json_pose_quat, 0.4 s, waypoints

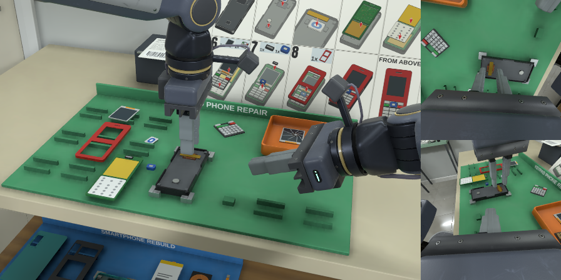R 494 107 60, -21 86 -45, 97 24 0, 0. L 492 240 48, 0 0 -100, -89 -45 0, 22. Camera -16 -212 468, 66 53 -52, 64 -77 2
{"right": {"position": [0.494, 0.107, 0.060], "rotation": [0.411, -0.527, -0.671, -0.322], "gripper": 0.000}, "left": {"position": [0.492, 0.240, 0.048], "rotation": [0.000, -0.852, 0.523, -0.001], "gripper": 0.022}}

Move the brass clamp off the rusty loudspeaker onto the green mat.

{"right": {"position": [0.493, 0.107, 0.060], "gripper": 0.001}, "left": {"position": [0.493, 0.238, 0.045], "rotation": [0.000, -0.841, 0.541, -0.001]}}
